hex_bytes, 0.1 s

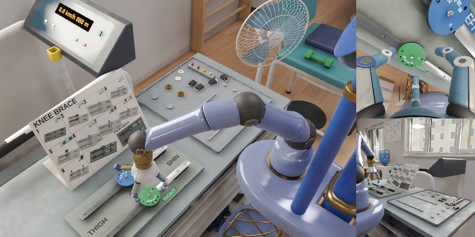R -97 1049 676, 2 100 3, 56 -4 83, 91, tips 0 -54 147, 46 27 147, -46 27 147. Base. Camera 1138, 1 72 69, 100 -1 0

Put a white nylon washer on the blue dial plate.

84187E7A68148117535D1800800800800800800800800800800800800
